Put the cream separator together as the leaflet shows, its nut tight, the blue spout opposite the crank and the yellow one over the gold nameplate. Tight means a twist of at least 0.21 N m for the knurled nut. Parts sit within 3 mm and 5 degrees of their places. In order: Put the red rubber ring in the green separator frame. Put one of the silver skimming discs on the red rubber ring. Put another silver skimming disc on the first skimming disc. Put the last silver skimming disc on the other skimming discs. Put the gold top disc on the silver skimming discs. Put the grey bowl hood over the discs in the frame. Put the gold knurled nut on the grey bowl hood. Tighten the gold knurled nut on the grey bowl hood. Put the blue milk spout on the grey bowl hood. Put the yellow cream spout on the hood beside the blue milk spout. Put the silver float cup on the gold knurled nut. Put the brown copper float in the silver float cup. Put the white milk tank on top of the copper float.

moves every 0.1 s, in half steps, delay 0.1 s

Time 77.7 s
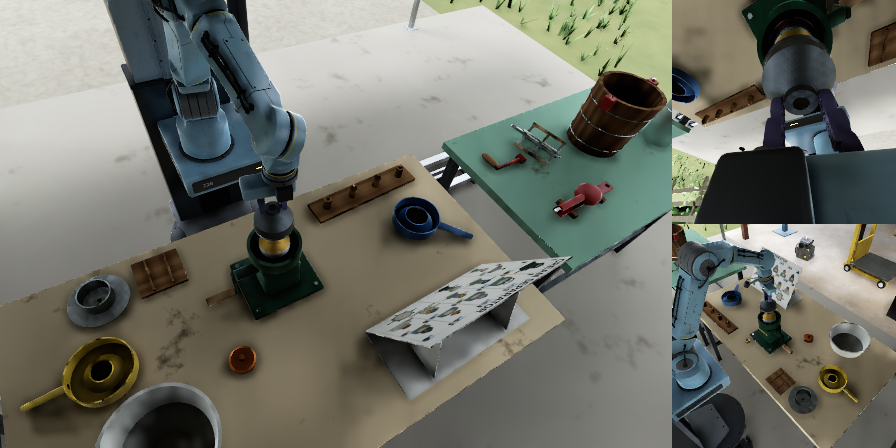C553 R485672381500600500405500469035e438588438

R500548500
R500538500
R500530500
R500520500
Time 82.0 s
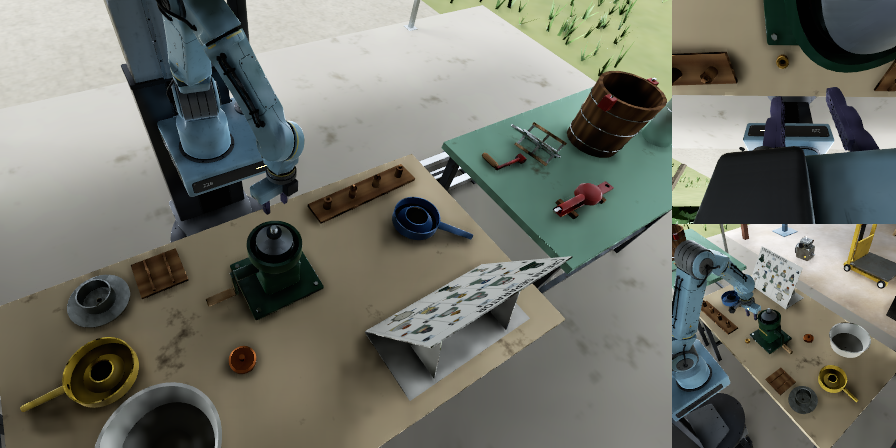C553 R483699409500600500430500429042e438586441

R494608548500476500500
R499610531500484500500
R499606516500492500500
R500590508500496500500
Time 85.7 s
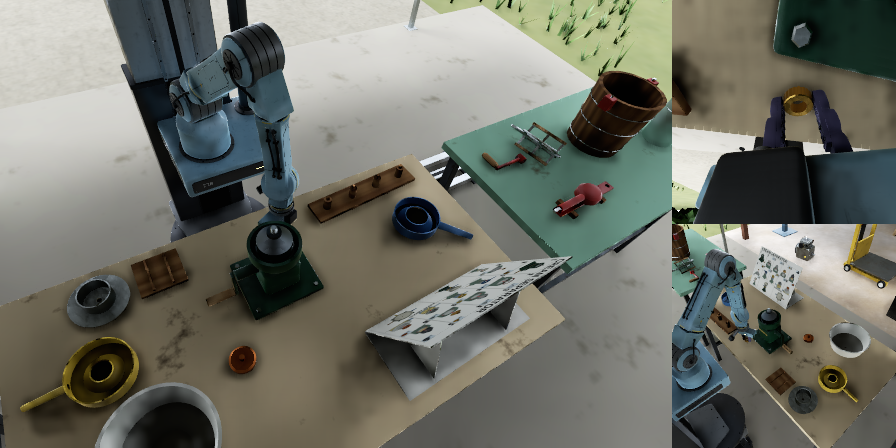C553 R482738418500600500443500418029e466606427

R499412496500492500500
R499402494500488502500
R497394484500474500500
R495392477502458500500
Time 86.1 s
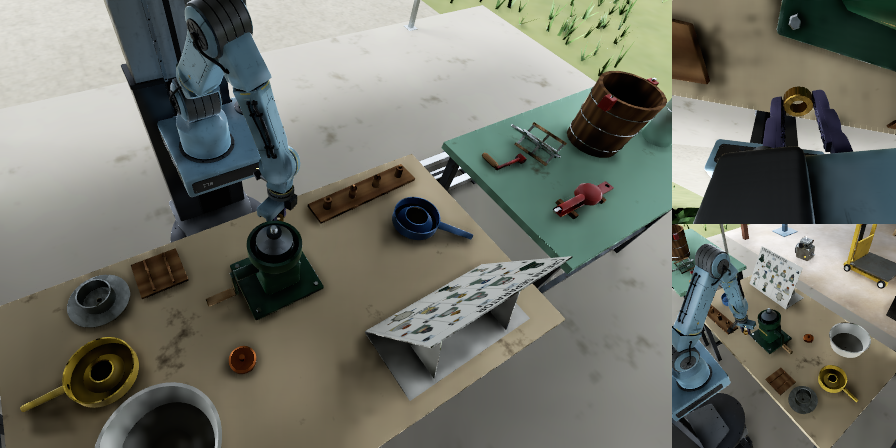C553 R481718417500600499449499414029e447593434

R495404468502446500500
R496416462500436500500
R497432456500430500500
R498440451500424500500e453496490
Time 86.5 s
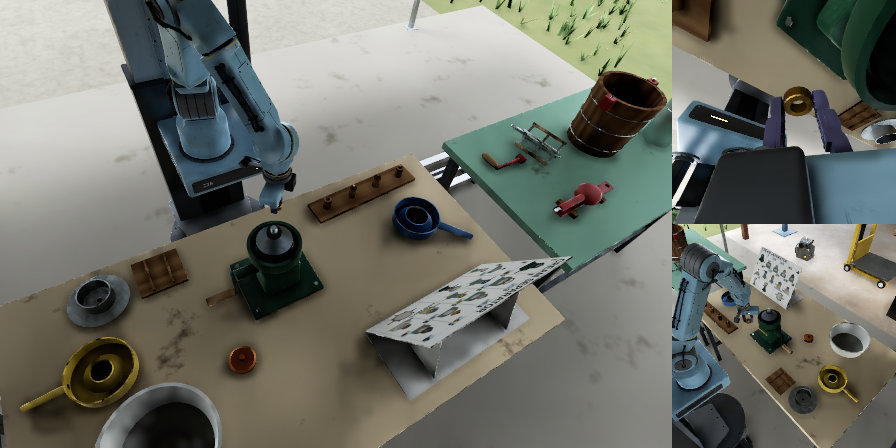C553 R480698410500600499490499400029e432587438

R498448451502422500500
R495454450500420500500e460510476
R495456448500416500500e462512474
R493460448500416500500e465514473
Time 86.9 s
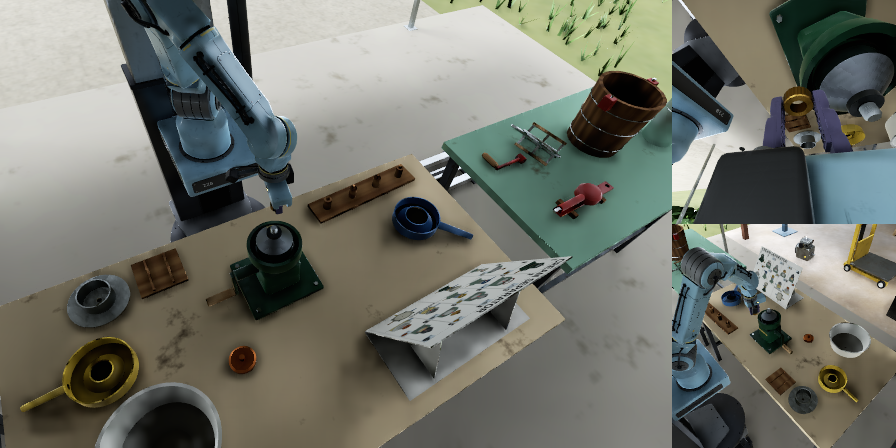C553 R479687399500600500548500412029e422588433

R495462448500414500500
R495462448500412500500
R497468449500414500500e469524462
R496478454500420500500e472528457
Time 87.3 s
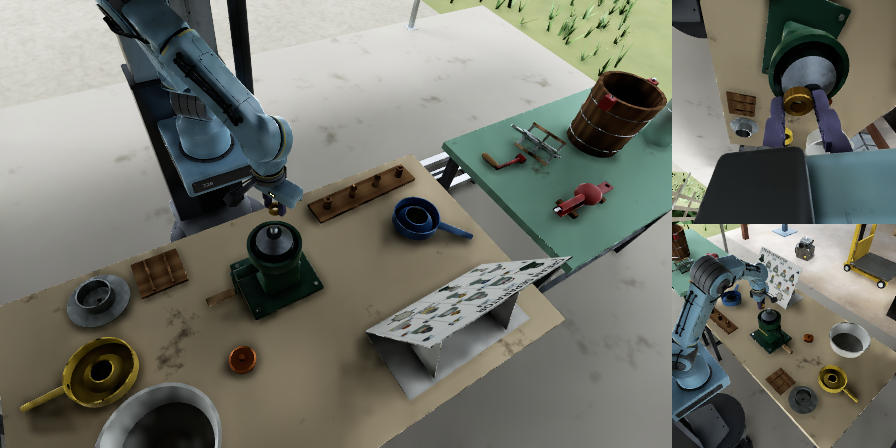C553 R478678388500600500591500459029e416592427

R495490458500430500500e480528463
R498504470500450500500
R500518480500466500500
R500526490500484500500
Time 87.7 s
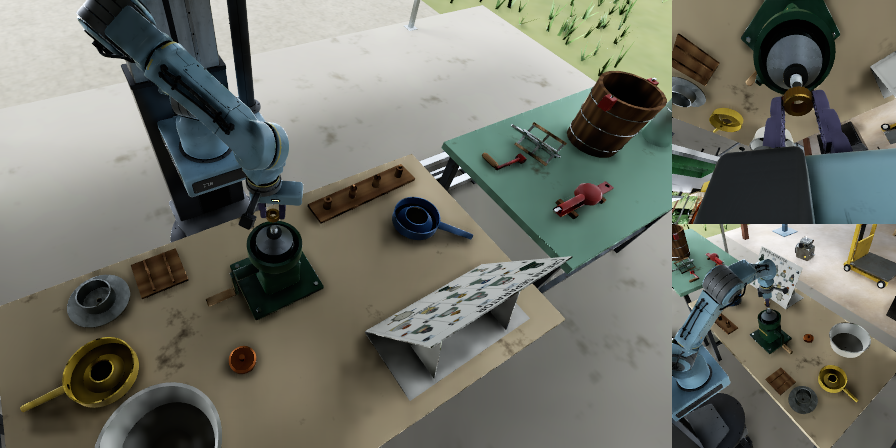C553 R477677380500600500600500503029e413597420

R500526498
R500518500
R500512500
hold
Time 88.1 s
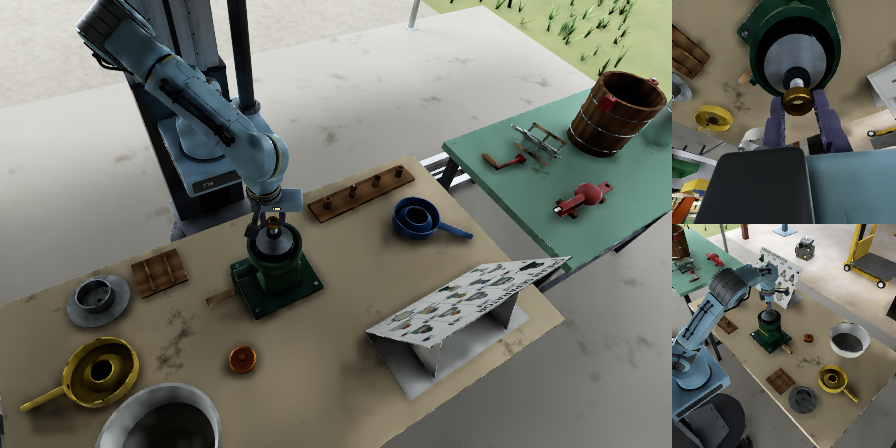C553 R477682379500600500600500508029e413599418

hold
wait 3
R500502502
R503502503
R502502502
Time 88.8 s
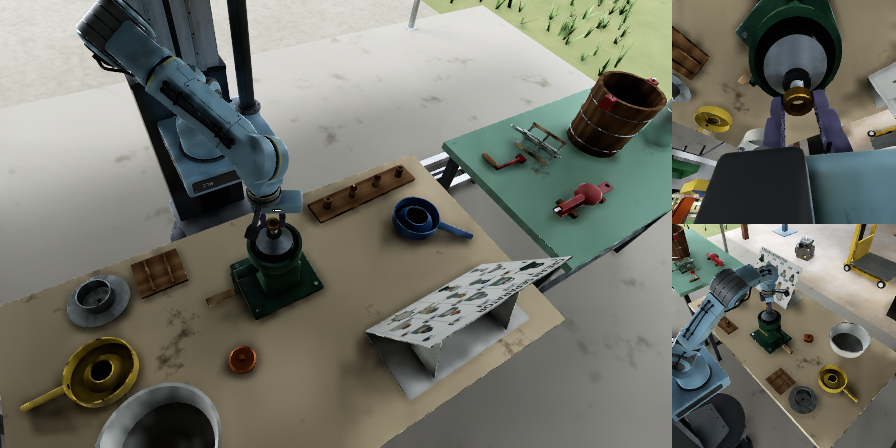C553 R477683379500600500600500508029e413599418

R500504500
R500512500
R500520500
R500518500500498500500
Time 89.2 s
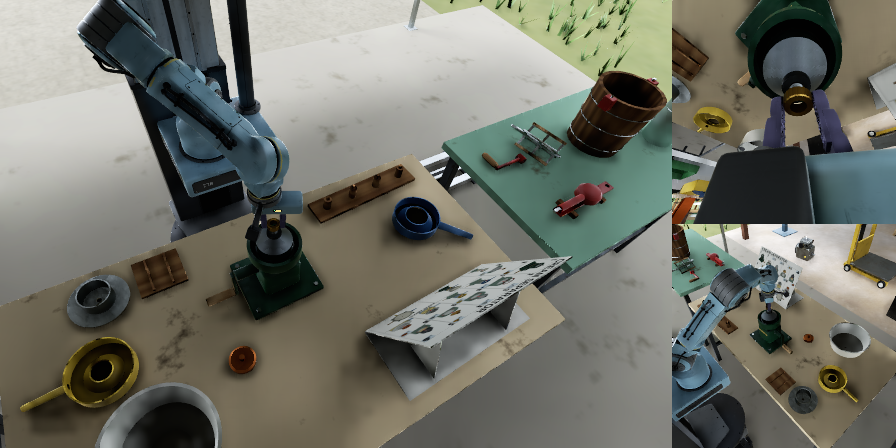C553 R477685380500600500600500508029e413600417

R500512500
hold
R500504502
hold
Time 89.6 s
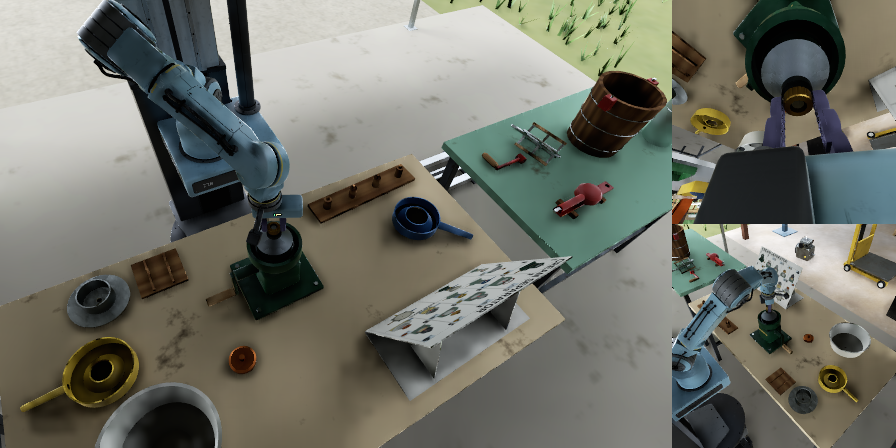C553 R477687379500600500600500508029e413601416

hold
R501504504500524500500
R502504508500550500500
R503504512500574500500
R505504513500592500500e520484518
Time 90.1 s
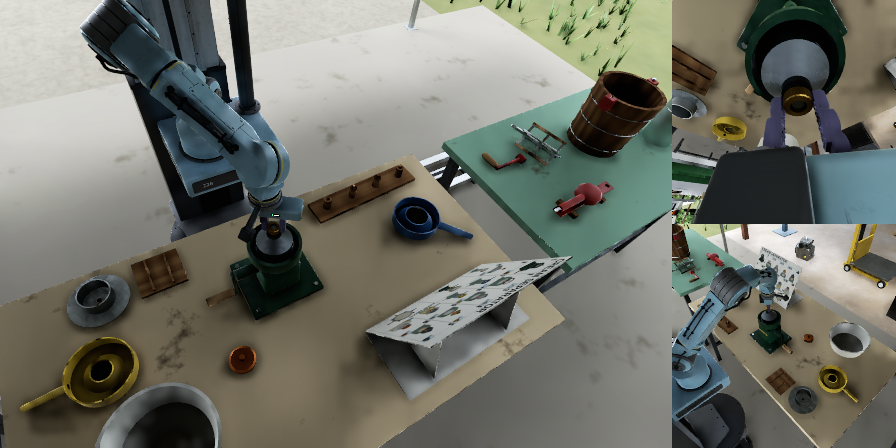C553 R477687380500600500599500484029e415599417

R507504513500602502500e524486517
R509504512500606500500
R512504510500608500500
R514504507502608500500
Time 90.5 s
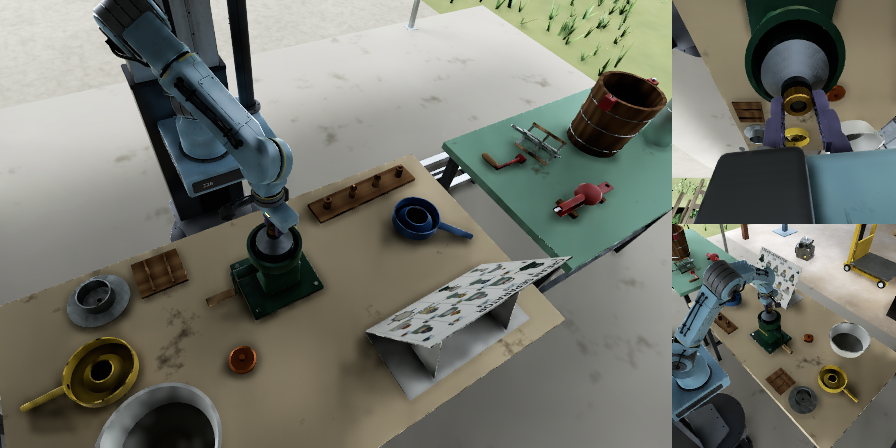C553 R479687383500600500552500414029e421595423

R515504505502608500500
R515504501500610500500
R516504499500610500500
R515504495502610500500e528498506
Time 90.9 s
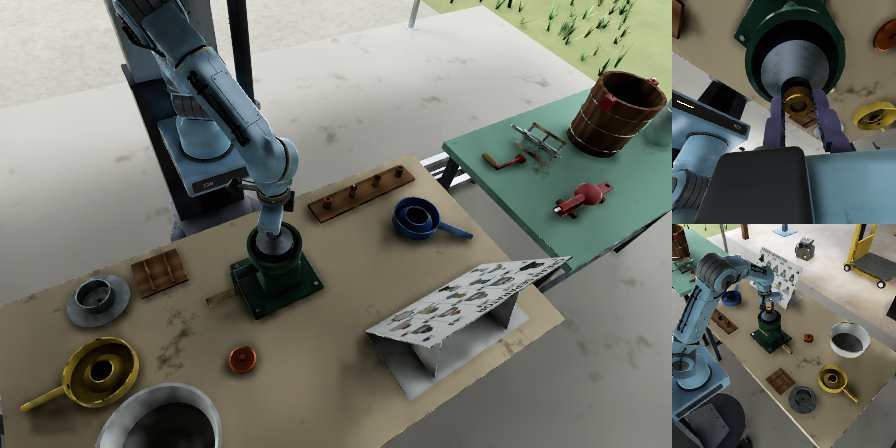C553 R482687383500600500473500404028e429593427

R513504493502608500500e526500505
R510504492500610500500e528500508
R508504488500610500500
R505504487500610500500
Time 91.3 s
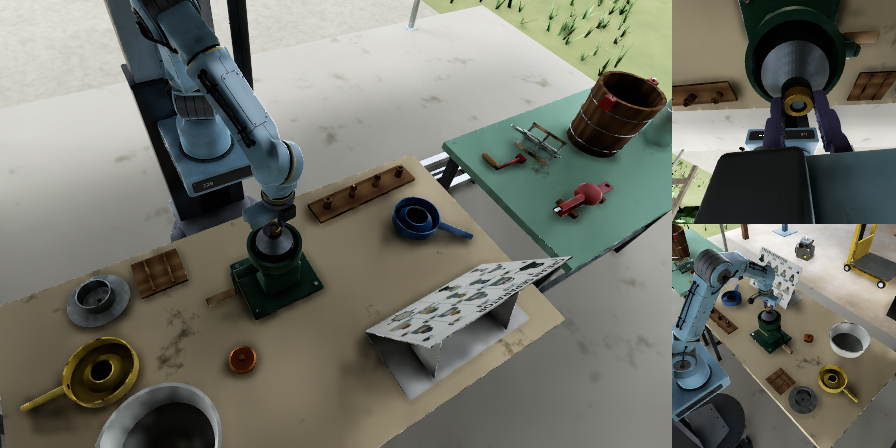C553 R484687381500600500411500454029e435592429

R503504487500610500500
R501504485500610498500
R497504486500610498500
R495504487500610500500
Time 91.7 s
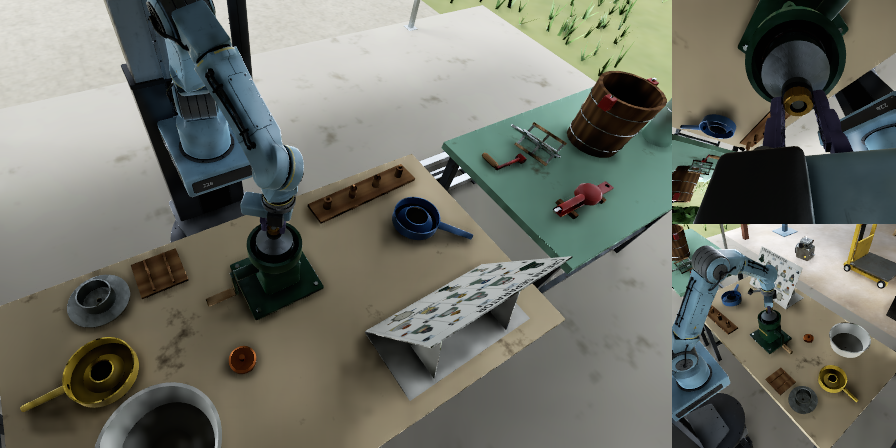C553 R484687378500600500406500534029e440592431

R492504490500608500500
R490504492500610500500e514498507
R489504494500608500500
R487504495500610500500
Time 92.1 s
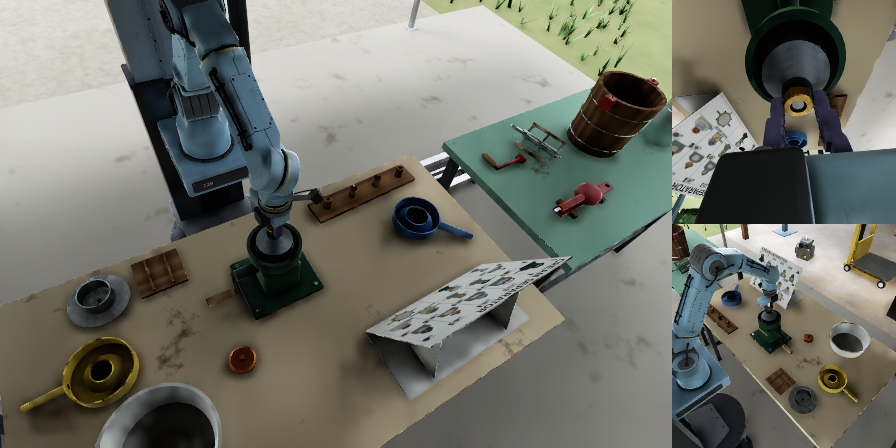C553 R482687376500600500460500591029e444592433

R485504499500610500500
R486504501500610500500
R489504504500592500500
R491504504498570500500
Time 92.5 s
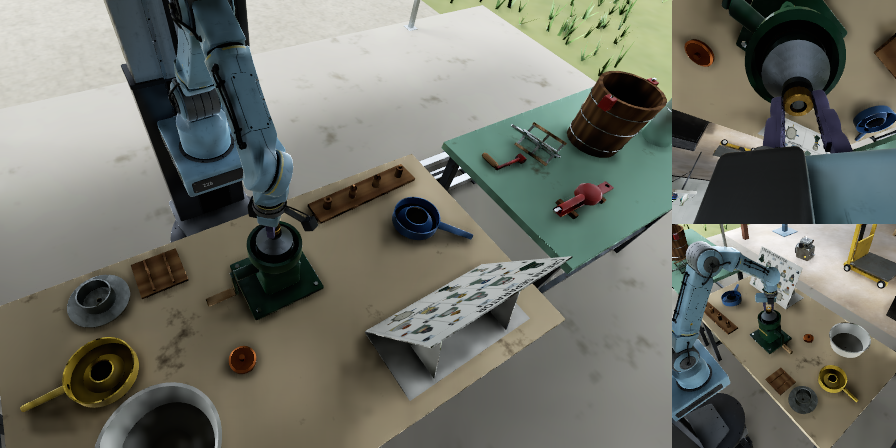C553 R479687376500600500534500594029e448591437

R495504503500540500500
hold
hold
R500504502500500500515
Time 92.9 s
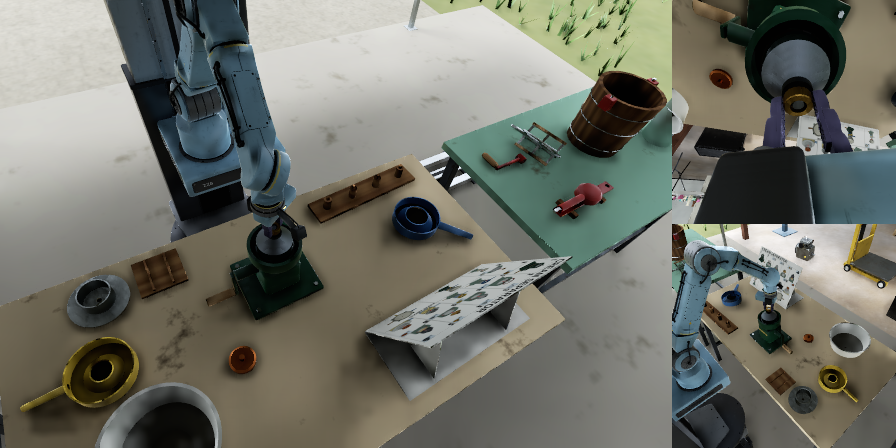C553 R479687376500600500550500586029e449591438

R500504502500500500507
hold
hold
R500500502500498500500
R502500498500482500500
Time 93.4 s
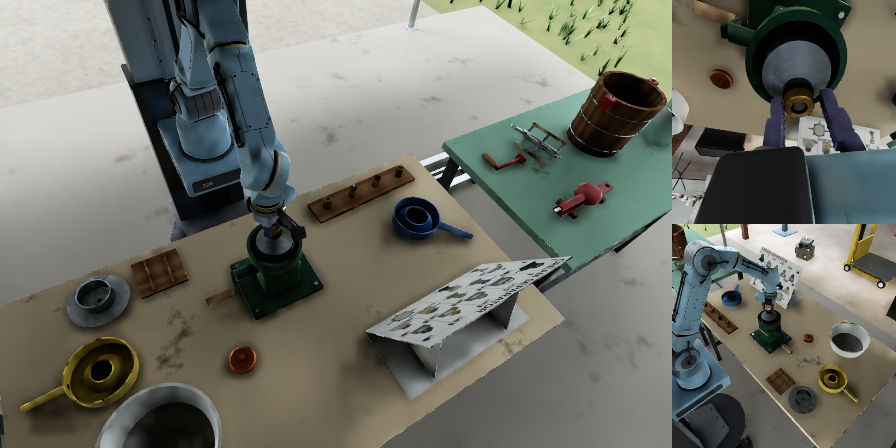C553 R479687376500600500550500586036e449591438

R505498495500458500500
R509498494500430500500
R513500495500406500500e479504480
R514500499500396500500
